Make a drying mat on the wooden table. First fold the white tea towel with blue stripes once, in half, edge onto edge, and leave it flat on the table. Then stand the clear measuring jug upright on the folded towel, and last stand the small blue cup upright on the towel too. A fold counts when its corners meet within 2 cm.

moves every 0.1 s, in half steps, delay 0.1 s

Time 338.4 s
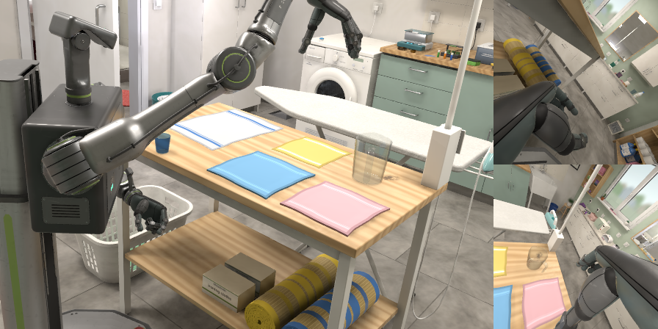C524 R562569614500600500600500507114t518487647i525624648m505625649r485625645l467623622e498578568 L441724621506520402402482490026t518475648i518414650m508448589r488452579l475453571e327714660

R498448496e500450500 L498448499e502450501
R498452496e504456501 L498452499e502450501
R498460496e510466501 L498460499e503452497
R497470497e508476499 L498470499e503462497
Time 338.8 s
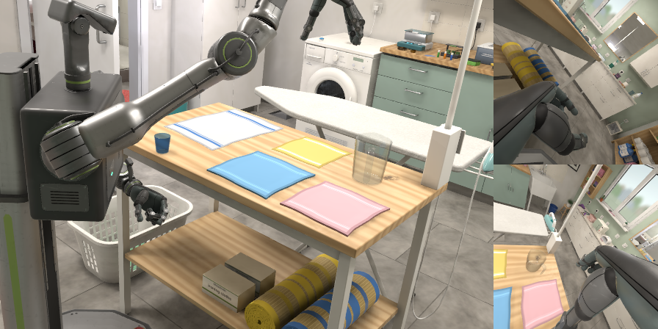C524 R562560614500600500600500507114t518487647i525624648m505625649r485625645l467623622e499568568 L441714621506520402402482490026t518475648i518414650m508448589r488452579l475453571e327703659

R497480497e504484501 L498478499e501476498
R497488497 L498488499
hold
hold
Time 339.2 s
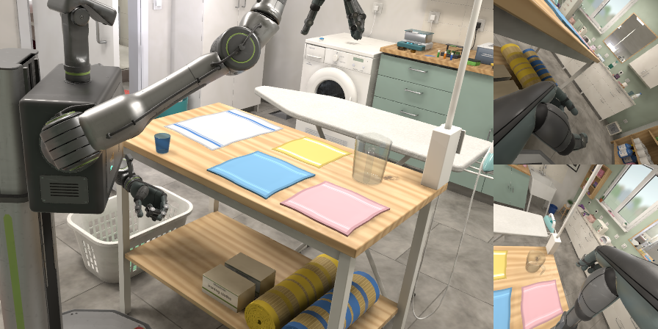C524 R563558614500600500600500507114t518487647i525624648m505625649r485625645l467623622e499566568 L441712621506520402402482490026t518475648i518414650m508448589r488452579l475453571e327700659

hold
hold
hold
R497492497 L498494499
R497486497e499488502 L498486499e502490501
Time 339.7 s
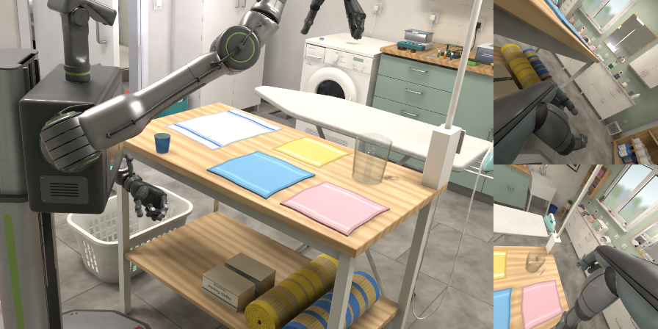C524 R563557614500600500600500507114t518487647i525624648m505625649r485625645l467623622e499566568 L441712621506520402402482490026t518475648i518414650m508448589r488452579l475453571e327700659

R497476497e500480500 L498478499e502480501
R495468496e503472500 L498468499e503470500
R497460497e500462500 L500460497e503462500
R497450497e499452502 L500450497e502454501
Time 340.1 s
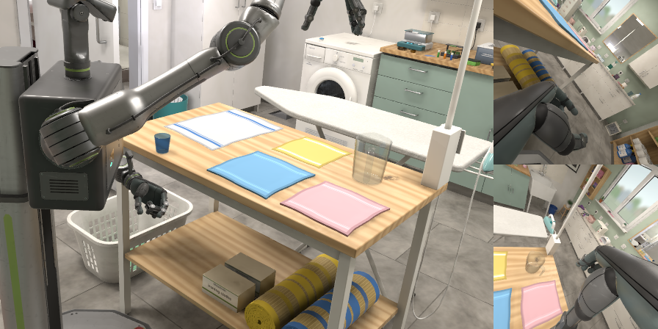C524 R562554614500600500600500507114t518487647i525624648m505625649r485625645l467623622e499563568 L441709621506520402402482490026t518475648i518414650m508448589r488452579l475453571e327697659

R497442497e496442502 L498442499e502448501
R497434497e492432501 L498436499e500446506
R498434496e492430501 L497434497e500446506
R495436496e492434501 L497436497e502448504
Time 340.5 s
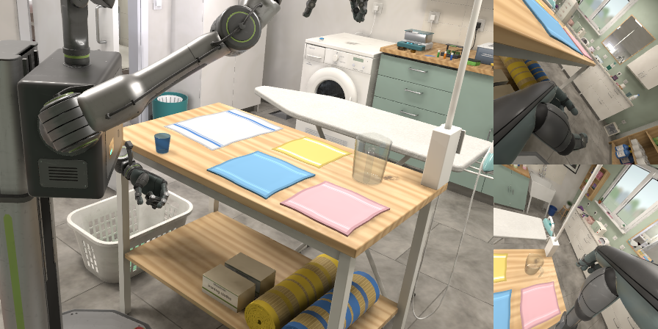C524 R563543615500600500600500507114t518487647i525624648m505625649r485625645l467623622e498549568 L441697621506520402402482490026t518475648i518414650m508448589r488452579l475453571e327685659

R497446495e498446499 L498446499e502450501
R498448496e500450500 L498450499e502450501
R498448496e500450500 L498450499e502450501
R497446497e497446500 L498446499e502450501
